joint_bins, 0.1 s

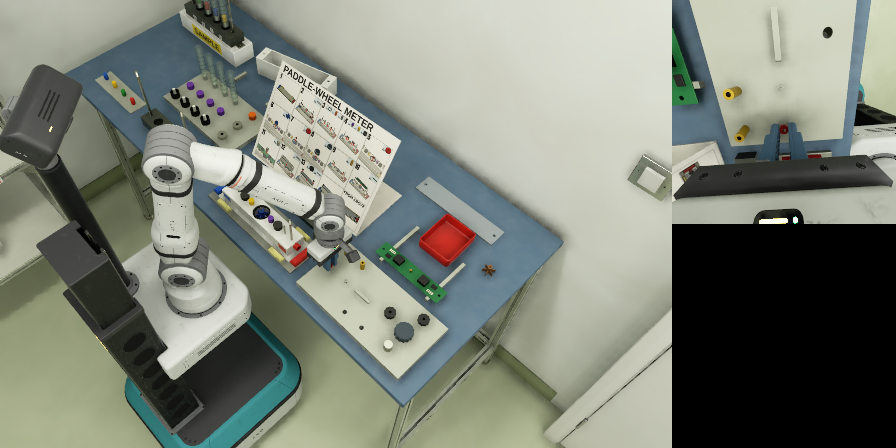R joints 42 2 127 0 51 -132, 329 -246 21, 0 0 -100, -100 0 0, 12. Torso joints 352. Base. Camera -207 -819 1356, 39 40 -83, 72 -69 0

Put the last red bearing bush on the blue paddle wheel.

128 126 126 128 132 128 22 128 128 128 128
